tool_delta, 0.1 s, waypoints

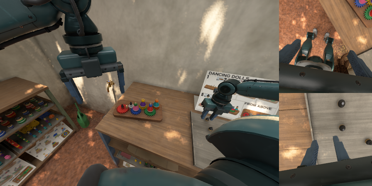R 385 437 329, 0 100 0, 98 0 -19, 35. L -112 174 217, 0 100 0, 92 0 39, 110. Base. Camera 550, 0 62 78, 100 0 0

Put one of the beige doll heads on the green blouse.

R496536514499499498500 L500500501 B499500500
